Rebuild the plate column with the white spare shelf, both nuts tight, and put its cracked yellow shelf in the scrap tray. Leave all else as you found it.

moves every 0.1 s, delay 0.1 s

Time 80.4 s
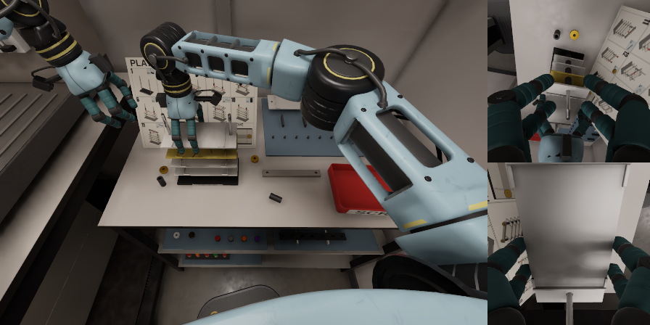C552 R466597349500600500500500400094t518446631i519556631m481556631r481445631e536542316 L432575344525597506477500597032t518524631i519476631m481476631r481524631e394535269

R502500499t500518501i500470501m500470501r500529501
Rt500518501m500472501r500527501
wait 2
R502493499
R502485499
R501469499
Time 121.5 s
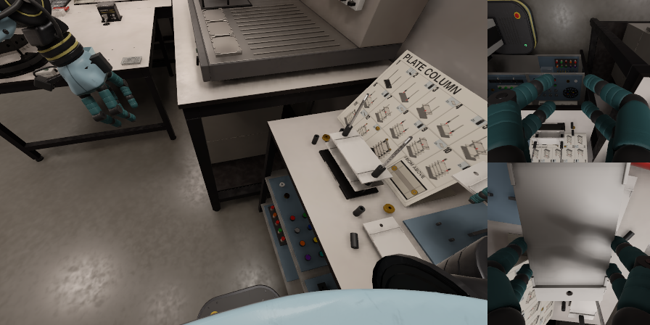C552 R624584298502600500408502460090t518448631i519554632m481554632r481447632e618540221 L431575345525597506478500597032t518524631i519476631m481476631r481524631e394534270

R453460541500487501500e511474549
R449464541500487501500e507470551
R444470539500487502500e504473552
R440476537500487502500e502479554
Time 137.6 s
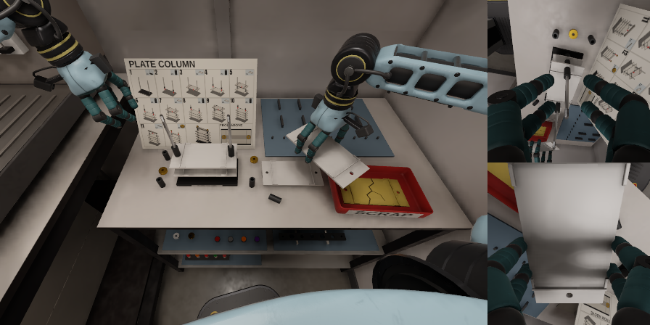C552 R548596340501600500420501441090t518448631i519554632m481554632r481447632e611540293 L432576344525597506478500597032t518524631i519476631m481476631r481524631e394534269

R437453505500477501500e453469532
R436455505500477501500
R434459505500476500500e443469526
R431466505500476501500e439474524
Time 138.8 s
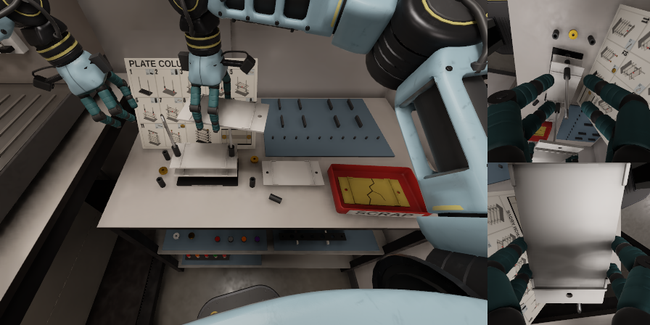C552 R484575346501600499481500402090t518448631i519554632m481554632r481447632e554524315 L432575344525597506478500597032t518524631i519476631m481476631r481524631e395534268

R453505503501486501500
R471503501501491501500
hold
hold
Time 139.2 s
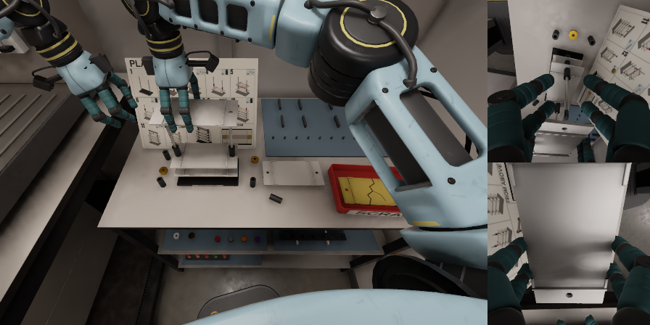C552 R466577347501600499499499400090t518448631i519554632m481554632r481447632e535528312 L432576344525597506478500597032t518524631i519476631m481476631r481524631e395534268

R501500500
hold
hold
R501499499501500500500
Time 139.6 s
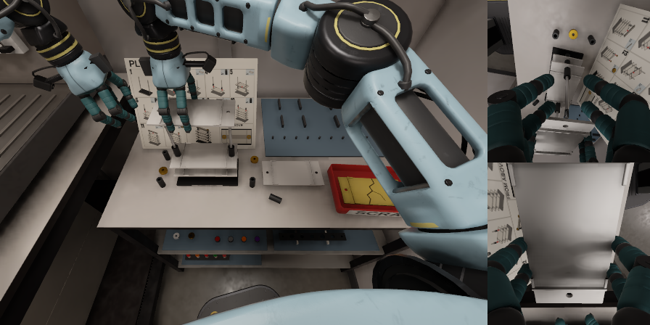C552 R465577347500600500500500400090t518448631i519554632m481554632r481447632e533529312 L432575344525597506478500597032t518524631i519476631m481476631r481524631e395534268

R502500500501499499500
R503502501501499498500r500525501
R503504501501499498500
R502506501
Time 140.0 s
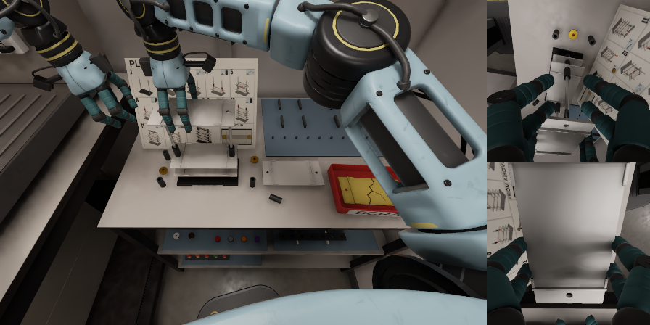C552 R465577348502600501501501400090t518448631i519554632m481554632r481447632e533529311 L432575344525597506478500597032t518524631i519476631m481476631r481524631e395534268

R502506500
R502507499
R502506499
hold
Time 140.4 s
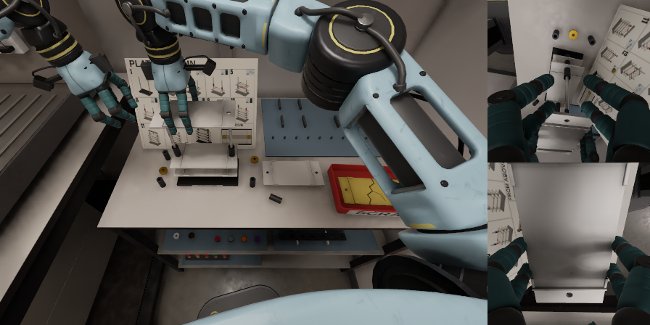C552 R465579348502600501501501400090t518448631i519554632m481554632r481447632e532530312 L432575344525597506478500597032t518524631i519476631m481476631r481524631e395534268

hold
hold
hold
R502507499
R502515499
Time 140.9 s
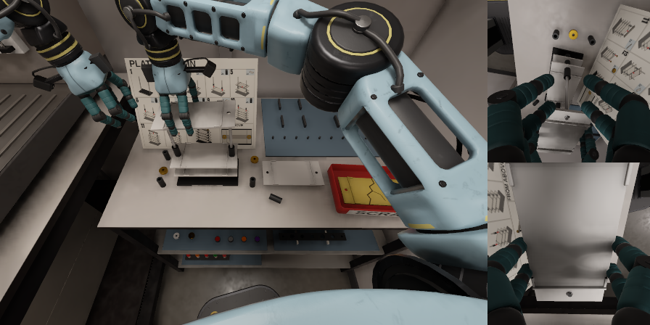C552 R465580348503600501501501400090t518448631i519554632m481554632r481447632e532530312 L432575344525597506478500597032t518524631i519476631m481476631r481524631e395534269

R502528499
R501538499
R501544499
R501546499
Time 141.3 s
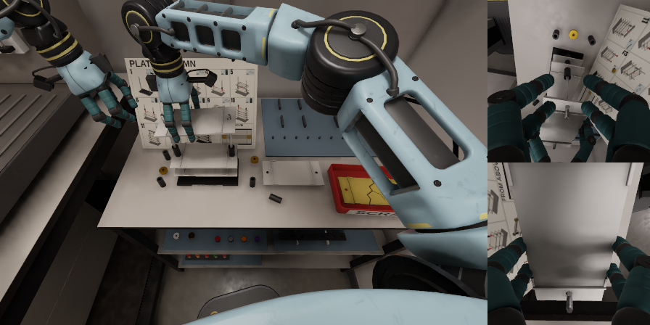C552 R465587348503600501501501400090t519448631i519554632m481554632r481447632e533533313 L432575344525597506478500597032t518524631i519476631m481476631r481524631e395534269

R501545499
R501542499
R502534499
R502524499t500513501i500478502m500479502r500519501
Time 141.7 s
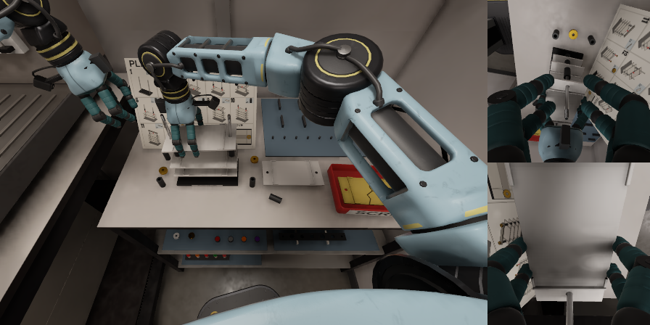C552 R465600348503600501501501400090t519448631i519554632m481554632r481447632e533539315 L432575344525597506478500597032t518524631i519476631m481476631r481524631e395534269

R501513499t500505501i500493501m500493501r500506501
Rt500499500i500501500m500501500r500499500
Rt500497500i500503500m500503500r500497500
R502500499t500495500i500505500m500505500r500495500
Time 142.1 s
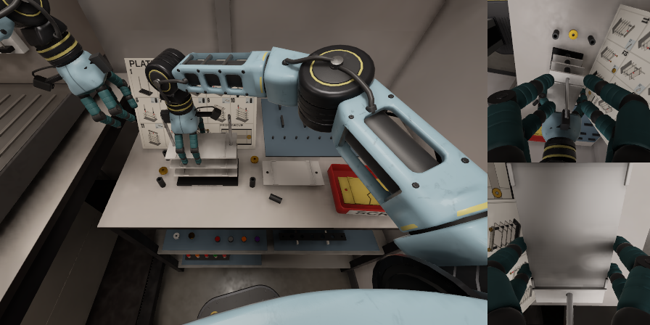C552 R465608348503600501501501400091t519447631i519555632m481555632r481447632e533542315 L432575344525597506478500597032t518524631i519476631m481476631r481524631e395534268

Rt500492500i500506500m500507500r500492500
Rm500505500r500494500
Ri500502500m500502500r500497499
Rt500499500
